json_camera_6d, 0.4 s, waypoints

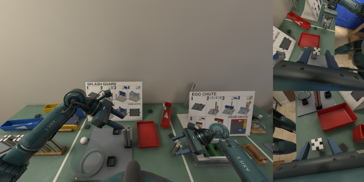R 210 290 482, -69 57 44, 2 -59 81, 60. L -72 142 421, 71 56 43, 3 59 -81, 48. Base. Camera 604, 0 -81 -58
{"right": {"position": [0.210, 0.290, 0.482], "rotation": [-0.720, -0.568, -0.398, 0.021, -0.591, 0.806], "gripper": 0.060}, "left": {"position": [-0.072, 0.142, 0.421], "rotation": [0.706, -0.582, -0.404, 0.027, 0.591, -0.806], "gripper": 0.048}, "base": [0.000, 0.000, 0.000]}

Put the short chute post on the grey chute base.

{"right": {"position": [0.210, 0.291, 0.482], "rotation": [-0.720, -0.569, -0.397, 0.022, -0.592, 0.806], "gripper": 0.020}, "left": {"position": [-0.072, 0.142, 0.421], "rotation": [0.706, -0.582, -0.404, 0.027, 0.591, -0.806], "gripper": 0.048}, "base": [0.000, 0.000, 0.000]}
